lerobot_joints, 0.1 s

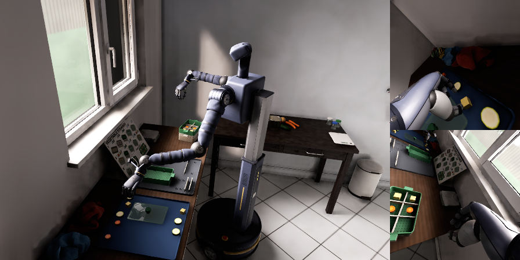R joints 72 23 -58 44 94 -77 -64, 681 -166 289, 0 0 -100, 22 98 0, 14, tips 15 32 125, 21 61 125, 4 61 126, -12 62 122, -28 63 109. L joints -6 35 43 63 -10 -54 60, 248 804 68, -1 17 -99, 8 -98 -17, 18, tips 15 -24 124, 15 -70 125, 6 -43 74, -10 -40 66, -22 -39 59. Torso joints 854. Base. Camera -734 1555 1119, 53 -72 -45, -79 -61 5
{"right_j1.pos": 72.1, "right_j2.pos": 22.7, "right_j3.pos": -57.7, "right_j4.pos": 44.1, "right_j5.pos": 93.5, "right_j6.pos": -77.4, "right_j7.pos": -64.2, "right_grip.pos": 14, "right_thumb_x.pos": 15.2, "right_thumb_y.pos": 32.4, "right_thumb_z.pos": 124.5, "right_index_x.pos": 21.0, "right_index_y.pos": 60.9, "right_index_z.pos": 124.8, "right_middle_x.pos": 4.0, "right_middle_y.pos": 61.2, "right_middle_z.pos": 125.5, "right_ring_x.pos": -12.5, "right_ring_y.pos": 61.5, "right_ring_z.pos": 121.8, "right_little_x.pos": -27.6, "right_little_y.pos": 63.2, "right_little_z.pos": 109.5, "left_j1.pos": -6.4, "left_j2.pos": 34.9, "left_j3.pos": 43.4, "left_j4.pos": 62.6, "left_j5.pos": -9.7, "left_j6.pos": -54.0, "left_j7.pos": 59.6, "left_grip.pos": 18, "left_thumb_x.pos": 15.1, "left_thumb_y.pos": -23.8, "left_thumb_z.pos": 124.1, "left_index_x.pos": 14.9, "left_index_y.pos": -69.8, "left_index_z.pos": 125.3, "left_middle_x.pos": 6.5, "left_middle_y.pos": -43.3, "left_middle_z.pos": 74.2, "left_ring_x.pos": -9.8, "left_ring_y.pos": -40.3, "left_ring_z.pos": 66.0, "left_little_x.pos": -21.7, "left_little_y.pos": -38.7, "left_little_z.pos": 59.4, "t1.pos": 853.5, "forward.pos": 0.0, "left.pos": 0.0, "turn_left.pos": 0.0}

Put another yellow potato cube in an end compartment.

{"right_j1.pos": 72.1, "right_j2.pos": 22.7, "right_j3.pos": -57.7, "right_j4.pos": 44.1, "right_j5.pos": 93.5, "right_j6.pos": -77.4, "right_j7.pos": -64.2, "right_grip.pos": 14, "right_thumb_x.pos": 15.1, "right_thumb_y.pos": 32.8, "right_thumb_z.pos": 124.0, "right_index_x.pos": 21.0, "right_index_y.pos": 61.0, "right_index_z.pos": 124.8, "right_middle_x.pos": 4.0, "right_middle_y.pos": 61.4, "right_middle_z.pos": 125.5, "right_ring_x.pos": -12.5, "right_ring_y.pos": 61.5, "right_ring_z.pos": 121.9, "right_little_x.pos": -27.5, "right_little_y.pos": 63.2, "right_little_z.pos": 109.5, "left_j1.pos": -6.2, "left_j2.pos": 35.0, "left_j3.pos": 43.2, "left_j4.pos": 62.0, "left_j5.pos": -9.9, "left_j6.pos": -53.7, "left_j7.pos": 59.6, "left_grip.pos": 19, "left_thumb_x.pos": 15.2, "left_thumb_y.pos": -23.6, "left_thumb_z.pos": 124.1, "left_index_x.pos": 14.9, "left_index_y.pos": -69.1, "left_index_z.pos": 125.3, "left_middle_x.pos": 6.4, "left_middle_y.pos": -43.4, "left_middle_z.pos": 73.6, "left_ring_x.pos": -9.8, "left_ring_y.pos": -40.3, "left_ring_z.pos": 66.1, "left_little_x.pos": -21.6, "left_little_y.pos": -38.7, "left_little_z.pos": 59.4, "t1.pos": 853.5, "forward.pos": 0.0, "left.pos": 0.1, "turn_left.pos": 0.0}
